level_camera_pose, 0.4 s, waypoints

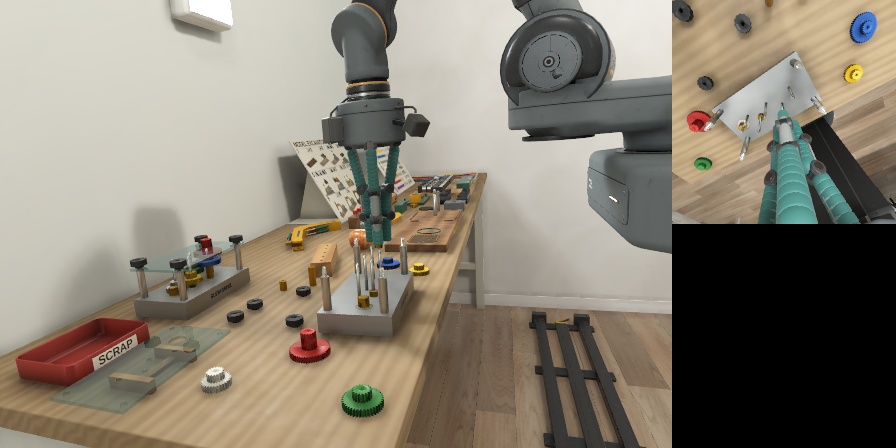R 52 151 667, 0 100 0, 14 0 99, 11. Base. Camera 1062, -2 19 98, 100 8 0
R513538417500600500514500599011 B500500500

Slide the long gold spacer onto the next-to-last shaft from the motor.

R513539417500600500515500599000
